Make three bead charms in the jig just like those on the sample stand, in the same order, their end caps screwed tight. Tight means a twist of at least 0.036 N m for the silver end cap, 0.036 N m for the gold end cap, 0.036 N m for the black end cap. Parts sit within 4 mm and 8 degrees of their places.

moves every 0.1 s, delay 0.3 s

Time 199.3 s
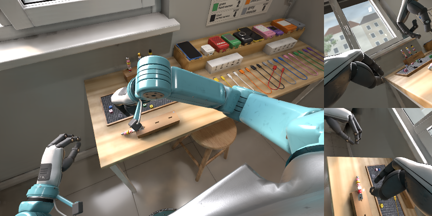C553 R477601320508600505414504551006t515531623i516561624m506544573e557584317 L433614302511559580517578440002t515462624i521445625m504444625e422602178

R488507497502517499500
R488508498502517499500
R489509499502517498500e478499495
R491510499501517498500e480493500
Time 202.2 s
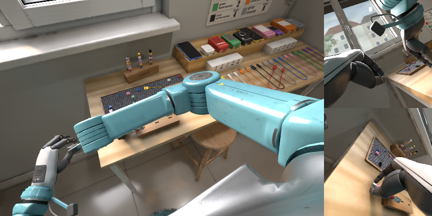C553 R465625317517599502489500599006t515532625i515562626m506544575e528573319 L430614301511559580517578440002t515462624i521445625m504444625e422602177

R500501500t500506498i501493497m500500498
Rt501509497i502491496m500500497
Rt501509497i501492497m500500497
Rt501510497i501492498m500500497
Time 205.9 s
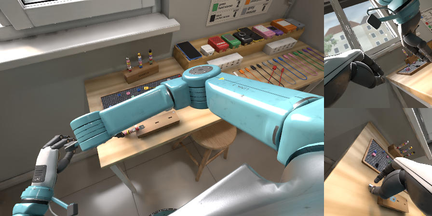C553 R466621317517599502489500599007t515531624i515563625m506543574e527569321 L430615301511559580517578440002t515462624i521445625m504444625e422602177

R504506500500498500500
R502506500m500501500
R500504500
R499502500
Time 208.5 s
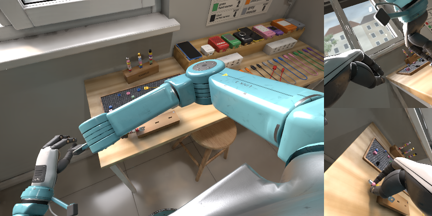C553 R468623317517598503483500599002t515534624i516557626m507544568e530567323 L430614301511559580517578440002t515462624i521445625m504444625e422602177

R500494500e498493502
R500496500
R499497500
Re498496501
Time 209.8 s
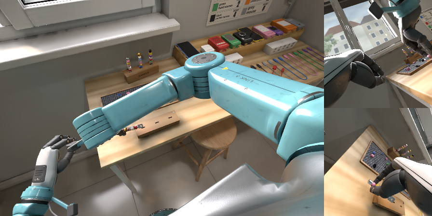C553 R467618317517598503483500599002t515534624i516557626m507544564e528562325 L430614301511559580517578440002t515462624i521445625m504444625e422602177

Re483459498
Re482459493
Re481459489
R500499500499500500500e487469491
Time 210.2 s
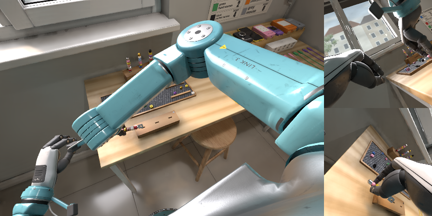C553 R467618317517598503483500599002t515534624i516557626m507544564e522546327 L430614301511559580517578440002t515462624i521445625m504444625e422602177

R500499499498499501500
R501497499495498503500
R501495499493496505500
R501494498491495507500
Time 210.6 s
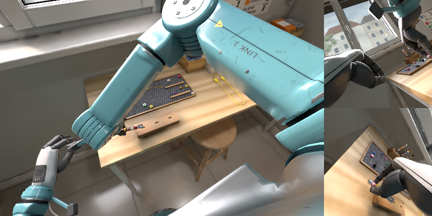C553 R467618317517598503483500599002t515534624i516557626m507544564e515530323 L430615302511559580517578440002t515462624i521445625m504444625e423602177

R501494497490494508500
R502493498488494510500
R502492499488494510500
R502492499488495510500
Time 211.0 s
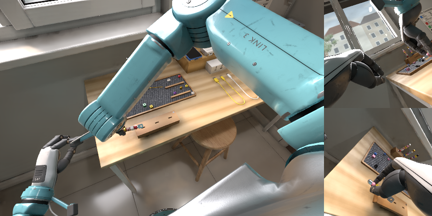C553 R467616316511599494478508597002t515534624i516557626m507544564e521528326 L430615302511559580517578440002t515462624i521445625m504444625e422602177

R502492499488495511500
R503492500488495511500
R503492501489495511500
R503492501489496512500
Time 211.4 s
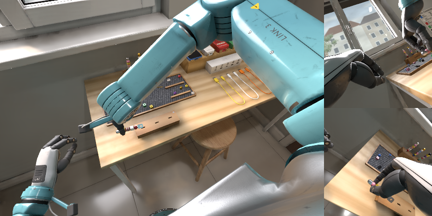C553 R468613315498598478468520593002t515534624i516557626m507544564e535528332 L430615301511559580517578440002t515462624i521445625m504444625e422602177

R504491502489497512500
R505492503489497512500e534504501
R505492503489497513500
R505493504490498513500
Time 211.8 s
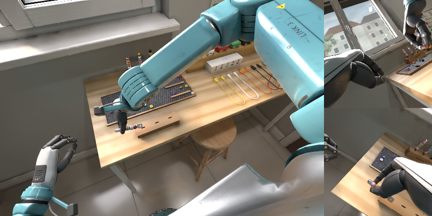C553 R468610314484591462458528586002t515534624i516557626m507544564e549530334 L430615301511559580517578440002t515462624i521445625m504444625e422602177

R505493504490499513500
R505493504490499513500
R506494504490500514500
R507494505491501514500
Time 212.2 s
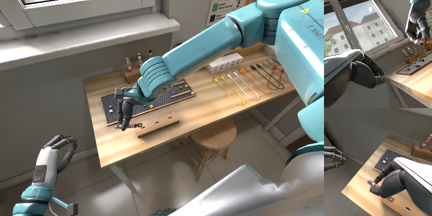C553 R470606315471580448449533580002t515534624i516557626m507544564e563533334 L430615302511559580517578440002t515462624i521445625m504444625e423602177

R507495506491502514500e520503495
R507496506491502514500
R506496506491502514500
R507497506492504514500e502489499
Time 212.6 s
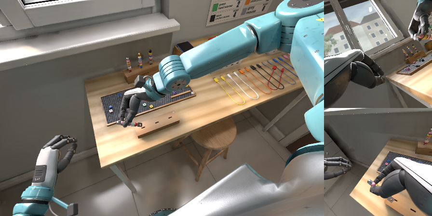C553 R471603316456565438443533575002t515534624i516557626m507544564e574536332 L430615302511559580517578440002t515462624i521445625m504444625e423602177

R508497508493505514500e503493499
R508498506493506514500e510506497
R508497505493506514500e516518494
R508498505494507514500 L501500502
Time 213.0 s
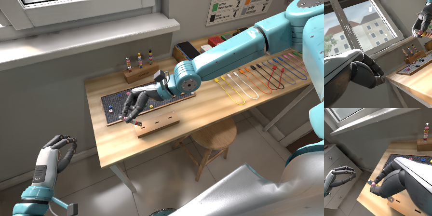C553 R474600318442547433439530574002t515534624i516557626m507544564e578533331 L430615302511559580517578440002t515462624i521445625m504444625e422602177

R509500505495508513500e520527490 L502500504500501501500
R509501505495509513500 L505500507500503500500
R509502504495510513500 L507500510500505500500
R509502503496511512500 L509501512500505500500
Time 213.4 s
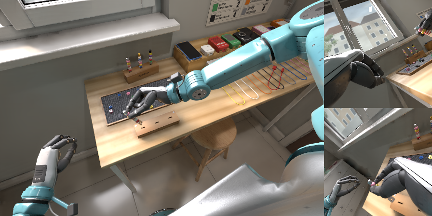C553 R476599321431530435440525576002t515534624i516557626m507544564e583539329 L430615302511559580517578440002t515462624i521445625m504444625e423602177

R510502502497511512500 L509501513500505500500
R509502501497512511500 L510500514500506500500
R508503501498513510500 L510500514500506500500
R507503500499514509500 L510500514500505500500
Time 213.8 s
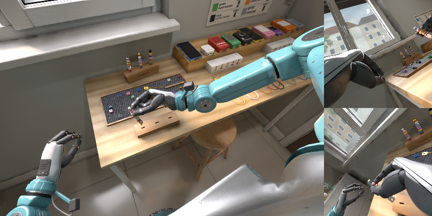C553 R480598323417510445447520583002t515534624i516557626m507544564e590549325 L433615306515559580513579440002t515462624i521445625m504444625e419602182

R507503499499515508500 L510501514500505500500
R506503498500515507500 L510501514500506500500
R505504498500515506500 L511502512500506500500
R505504498501515506500 L510502511500505500500
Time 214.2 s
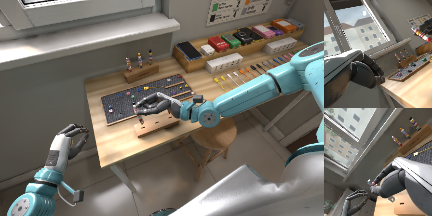C553 R483599324409497459459516590002t515534624i516557626m507544564e592556322 L437615311521559578509579439002t515462624i521445625m504444625e416602189

R504503497502516505500 L510501511499505500500
R503503496502516503500e489519497 L508500510500505500500
R502504496503516502500 L506500509500504500500
R502504495503516501500 L505500506
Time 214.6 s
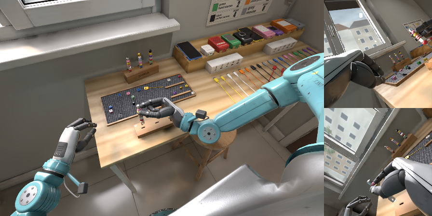C553 R485600325403488479478513597002t515534624i516557625m507544564e591563320 L442615316527558577504579438002t515462624i521445625m504444625e415602195

R501503495504516500500
R499502494504516498500
R499502494505516497500i500497499 L500500500
R498502495505515497500t500503499i500498500m500500501
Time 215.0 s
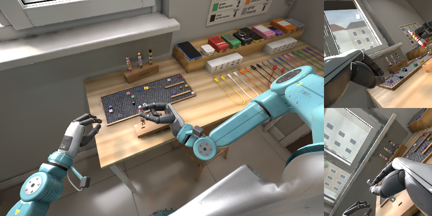C553 R487601324401485504503508600002t515534624i516557625m507544564e587571318 L445615320532559575500579438002t515462624i521445625m504444625e414602200

R498503496504512497500m500500502e482516495
R497502496503509497500t500502499m500500503
R497501497503507497500i500496499
R498500498
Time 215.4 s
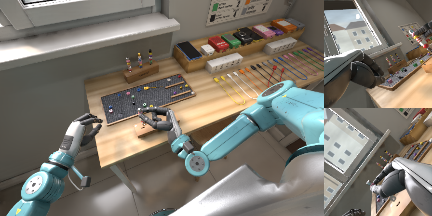C553 R487602322404487525526500597000t515536624i516556625m507544564e581580315 L446615320532559575500579438002t515462624i521445625m504444625e414602200

hold
hold
R500500500500500500500t500502500i500498499m500500501
hold
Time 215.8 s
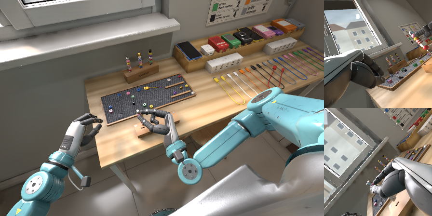C553 R486603321407490535535496593000t515536623i516555626m507544567e576584314 L446615320532559575500579438002t515462624i521445625m504444625e414602200

Rt500498502i500500501m500499507
Rt500501501i501496500m500500506
Rt500500501i500500501m500500505
Rt499489503i498517503
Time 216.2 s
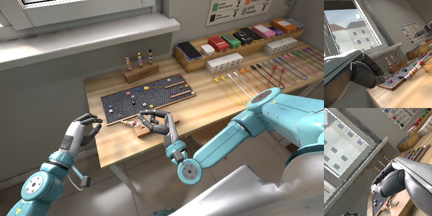C553 R486603321407490535536495593000t515538623i517552625m507544568e576584313 L446615320531559575500579438002t515462624i521445625m504444625e414602200

Rt500474503i498532503
Rt501464501i499542500
Rt501464497i500536496
Rt500473495
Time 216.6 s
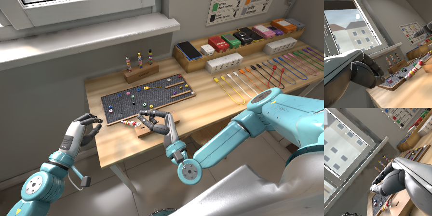C553 R486603321407490535535495593000t515535625i516556627m507544574e576584313 L446615320531559575500579438002t515462624i521445625m504444625e414602200

Ri500512496
hold
Ri500503499
hold
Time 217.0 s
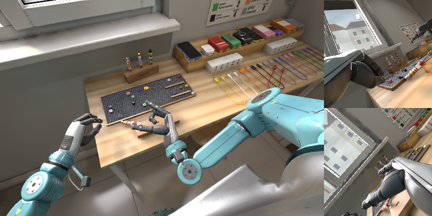C553 R486603321407490535535495593063t515494625i515601625m507544574e576584313 L446615320532559575500579438002t515462624i521445625m504444625e414602200

hold
hold
R500499500501498499500t500510502i500495502
R501498501503496497500t500516502i500489502
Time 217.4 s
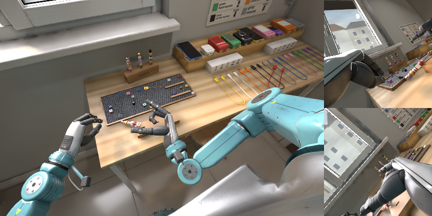C553 R486603321407490535535495593072t515487623i515604624m507544574e576584313 L446615320532559575500579438002t515462624i521445625m504444625e414602200

R502496503505494495500t500515499i500489501
R503495503507492493500t500511495i500488497
R503495503508490492500t500509488i500490491
R503495502509489491500t501510484i501488484
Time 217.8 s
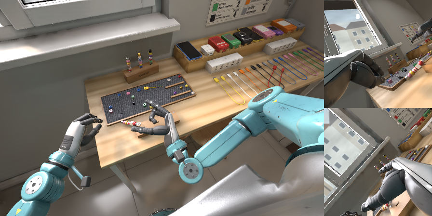C553 R486603321406490533534494594065t515493624i515602625m507544574e577583314 L446615320532559575500579438002t515462624i521445625m504444625e414602200

R502494502510489490500t501509487i501489485
R502494502511489490500t501511493i501490491
R502493503511489490500t501511497i501490497e513476507
R501494503511489490500t501511499i501489500
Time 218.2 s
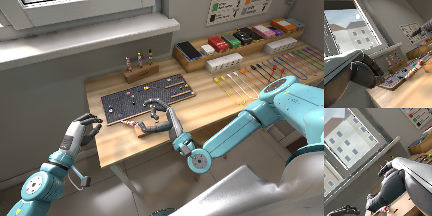C553 R486601322402497521521482596039t515510617i515585619m507544574e583575317 L446615320532559575500579438002t515462624i521445625m504444625e414602200

R500494503511490489500t499499499i500499499m500500499
R500494503511490489500t499495500i500499500m499500500
R500494503511490490500t500500501i500497500
R500495503511490490500i500500501
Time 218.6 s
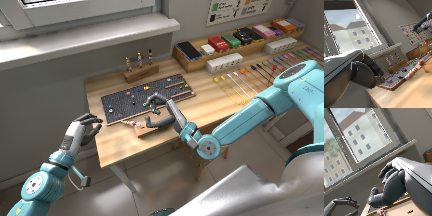C553 R487599322401510506502465594019t517523606i517571607m507544574e589566320 L446615320532559575500579438002t515462624i521445625m504444625e414602200

R500496503511490490500t500502499i500497499m500500499
R500496503511490490500t500501499i500498500m501500500
R500497503512491489500i500499500
R499497502512491489500t500502499i500498499m500500499
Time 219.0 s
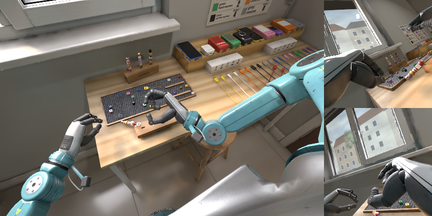C553 R487597323404526493480450584016t517524607i517567608m506544574e594558320 L446615320532559575500579438002t515462624i521445625m504444625e414602200

R498497502511490490500t501501500i500499500m500500501e504485501
R498498502511490490500i500499500
R498498502511490490500t500502500i500497500m500500499
R498498501511490490500t500500501i500500501m499500500
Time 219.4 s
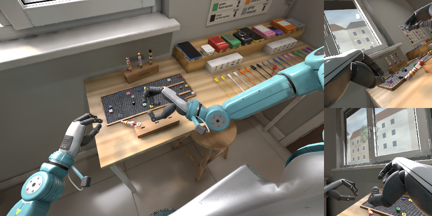C553 R487596324410541487464442573015t517525606i517566608m507544574e598552320 L446615320532559575500579438002t515462624i521445625m504444625e414602200

R497498501511490490500t500502500i500498500m500500499
R496499501511490489500i500501500m500500501
R496499501511490489500
R497499501511490490500t500501500
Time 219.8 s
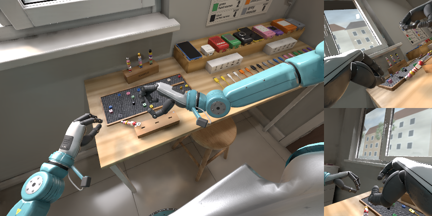C553 R487596325420557482443438555012t517527606i518564608m506543573e599546320 L446615320531559575500579438002t515462624i521445625m504444625e414602200

R497499501510489490500
R496500501510489490500
R495500502510489490500
R495499501509489489500
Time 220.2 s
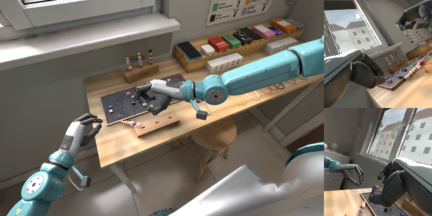C553 R486596325432571482428441535010t517529606i518565608m506543574e598542321 L446615320531559575500579438002t515462624i521445625m504444625e414602200

R496499502509488489500
R496500502509488489500e469461510
R496500501508487490500e469467507 Le499500500
R495500500507487490500e472474505
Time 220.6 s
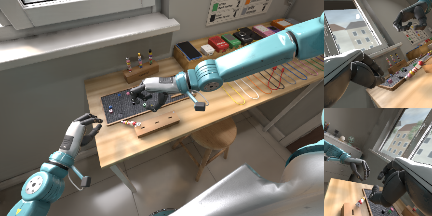C553 R485596325447583483416449515010t517529606i518565608m506543574e591532326 L446615320531559575500579438002t515462624i521445625m504444625e414602200

R495501500506486490500 Le496500501
R495500501506486490500e474483503
R495501500505485490500e474487503
R495504500504485490500e472490503
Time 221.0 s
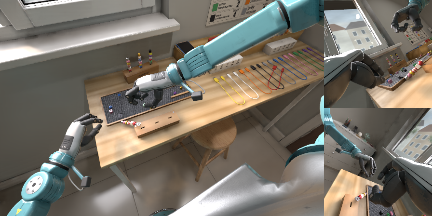C553 R483597326462591485408461493010t517529606i518565608m506543574e579519329 L446616320532559575500579438002t515462624i521445625m504444625e413602201

R494504500503485490500
R494505500503485491500e469494502
R494507500502484492500e472502503
R495509500500483492500e473508504
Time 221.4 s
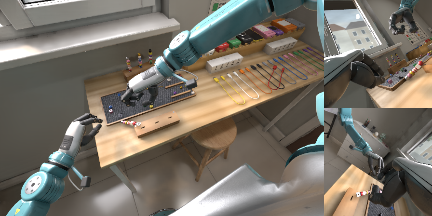C553 R482597326476596486407473474010t517529606i518565608m506543574e568513330 L446615320532559575500579438002t515462624i521445625m504444625e414601200

R494510500499483493500e473513504
R493511500498483493500e474517504 Le500499500
R493512500497483494500
R493512500497484495500e474525502
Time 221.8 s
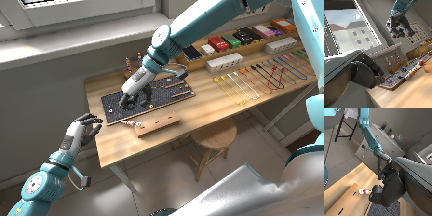C553 R480601326494599485415487450010t517529606i518565608m506543574e555513331 L446615320531559575500579438002t515462624i521445625m504444625e413602200

R493514499496484495500e475531502
R493514500495484495500
R493515499494483496500e470535496
R493515499493484497500
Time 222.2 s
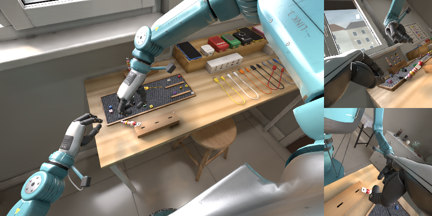C553 R478605326506598482429492431010t517529606i518565608m506543574e544521333 L446615320532559575500579438002t515462624i521445625m504444625e414602201

R494515499493486497500e471539490
R494514500493488498500
R495511500495491499500
R497507500497493499500
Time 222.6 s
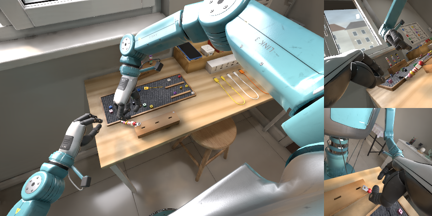C553 R476611326517596476446489417010t517529606i518565608m506543574e532536331 L446615320531559575500579438002t515462624i521445625m504444625e414602200

R499507502e487518491
R500510504499499500500
R500513503
R499513500
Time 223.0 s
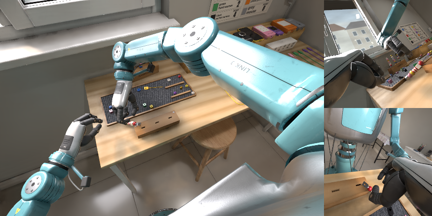C553 R474615326522593472457483411010t517529606i518565608m506543574e522547326 L446615320531559575500579438002t515462624i521445625m504444625e414602200

R498511498
R498509498
R499506499
R500504499
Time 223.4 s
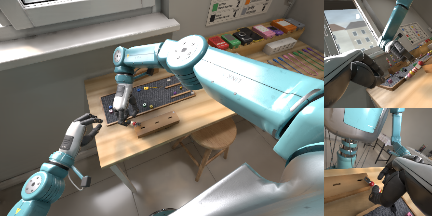C553 R474620326523593471459482411010t517529606i518565608m506543574e518554322 L445616320531559575500579438002t515462624i521445625m504444625e414602200

hold
R500501500
hold
hold
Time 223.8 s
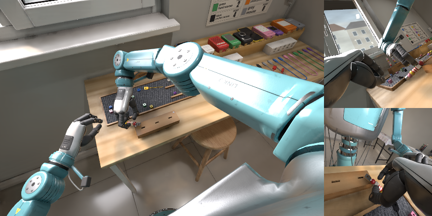C553 R473623326523593471459482411010t517529606i518565608m506543574e517556321 L446616320532559575500579438002t515462624i521445625m504444625e414602200

hold
R499502500
R499505500
R499506499
R500505499
R501503499
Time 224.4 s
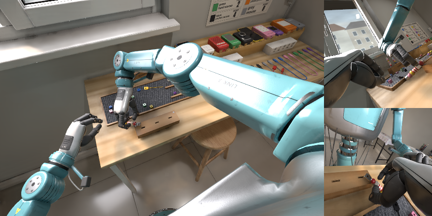C553 R473624326523593471459482411010t517529606i518565608m506543574e516557320 L446616320531559575500579438002t515462624i521445625m504444625e414602200

hold
R500500501
hold
Rt500505500i500495500
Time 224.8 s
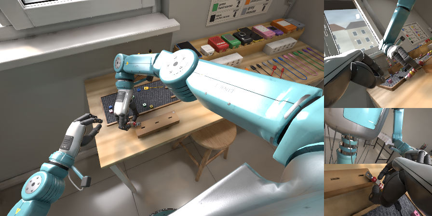C553 R473626325523593471459482411010t517529606i518565608m506543574e515559319 L446616320532559575500579438002t515462624i521445625m504444625e414602200

hold
Ri500495500
Ri501495500
Rt500501500i500495500
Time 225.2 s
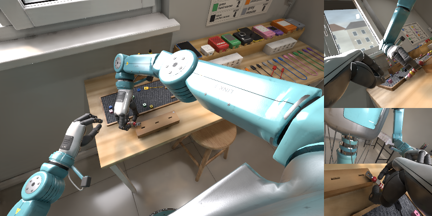C553 R473626326523593471459482411009t517530606i518564608m506543574e514559318 L446616320532559575500579438002t515462624i521445625m504444625e414602200

Rt500498500i500499500
Rt501500499i501499498m500500499
Rt501502498i501497497m500500497
hold
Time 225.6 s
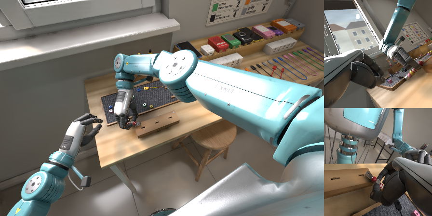C553 R473626326523593471459482411002t517534606i518558608m506543574e514559318 L445616320532559575500579438002t515462624i521445625m504444625e414602200

Rt500504499i500496499m500500497
Rm500500497
Rm500500497
Ri501495498m500500497
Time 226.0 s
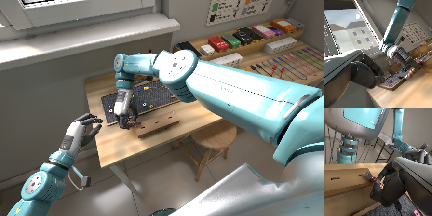C553 R473626326523593471459482411002t518534605i519558607m506544572e514559318 L446616320532559575500579438002t515462624i521445625m504444625e414602200

Rm500500497
R500499500
R500497500m500500497
R500495500
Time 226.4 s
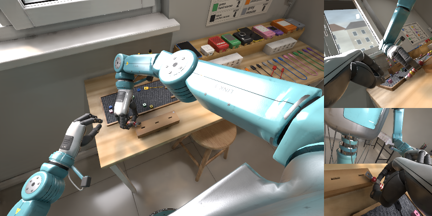C553 R473626326523593471459482411001t518534606i518557608m506544568e514559318 L445616320532559575500579438002t515462624i521445625m504444625e414602200

R500493500
R501492500t501504498m500501498
R501492500
R501493500
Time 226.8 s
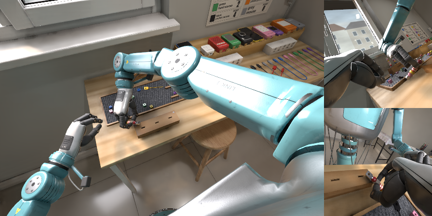C553 R473624326523593471459482411001t518534606i519557608m506544565e515558319 L445616320532559575500579438002t515462624i521445625m504444625e414602200

R501495500
hold
R500499500
hold
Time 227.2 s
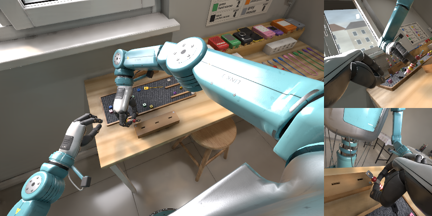C553 R473622326523593471459482411002t518534606i519557608m506545563e518555322 L445616320532559575500579438002t515462624i521445625m504444625e414602200

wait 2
R500499500501500501500
R500498500503500502500
R500497501506501505500
R500496501508501507500
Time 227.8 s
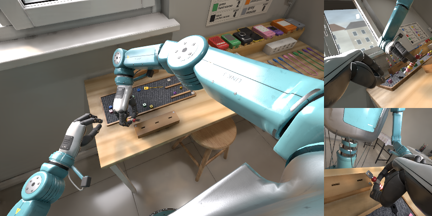C553 R474621326523593471459482411002t518534606i519557608m506545563e519554323 L446616320532559575500579438002t515462624i521445625m504444625e414602200

R500494501509501509500
R500493500510501510500
R501493500511501511500
R501493500511502512500
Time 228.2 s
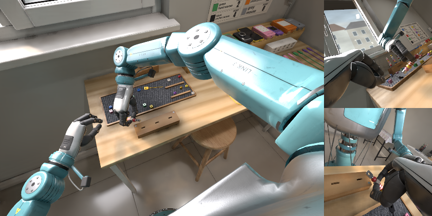C553 R473620326517596478459487410002t518534606i519557608m506545563e526548328 L446616320532559575500579438002t515462624i521445625m504444625e414602200

R501493500510502512500
R501494499510502511500
R501494499510502511500
R501494500510502512500
